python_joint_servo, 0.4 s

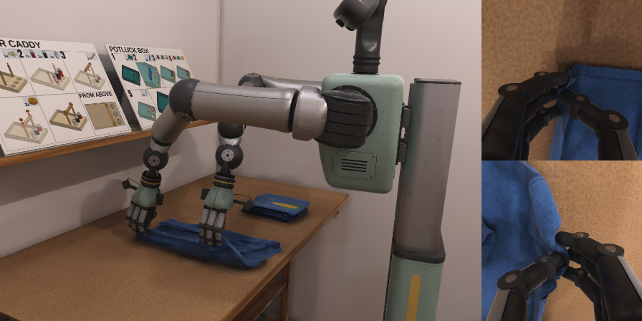R joints 96 2 -108 107 -58 -7 102, 404 123 883, 7 26 -96, -2 97 26, 0, tips 0 -5 143, 23 2 144, 0 13 148, -23 3 144. L joints 96 4 -125 64 -56 8 -123, 673 58 846, 21 2 -98, -14 -99 -6, 0, tips 0 6 142, 23 -3 144, 0 -11 147, -23 -3 145. Torso joints 736. Base. Camera -37 1155 1363, 33 -92 -22, -94 -34 4
right.servo_j([1.668, 0.043, -1.887, 1.864, -1.009, -0.131, 1.783])
right.gripper.move(0.000)
right.move_thumb(0.000, -0.005, 0.143)
right.move_index(0.023, 0.002, 0.144)
right.move_middle(0.000, 0.013, 0.148)
right.move_ring(-0.023, 0.003, 0.144)
left.servo_j([1.677, 0.062, -2.184, 1.126, -0.980, 0.141, -2.152])
left.gripper.move(0.000)
left.move_thumb(0.000, 0.006, 0.142)
left.move_index(0.023, -0.003, 0.144)
left.move_middle(0.000, -0.011, 0.147)
left.move_ring(-0.023, -0.003, 0.145)
torso.move(0.736)
base.move(0.000, 0.000, 0.000)

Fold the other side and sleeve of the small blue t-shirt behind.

right.servo_j([1.670, 0.192, -1.878, 2.000, -0.985, -0.154, 1.858])
right.move_thumb(0.000, 0.003, 0.140)
right.move_middle(0.000, 0.001, 0.144)
right.move_ring(-0.023, 0.001, 0.144)
left.servo_j([1.680, -0.005, -2.193, 1.114, -1.018, 0.100, -2.110])
left.move_thumb(0.000, 0.000, 0.139)
left.move_middle(0.000, -0.002, 0.144)
left.move_ring(-0.023, -0.002, 0.144)
torso.move(0.737)
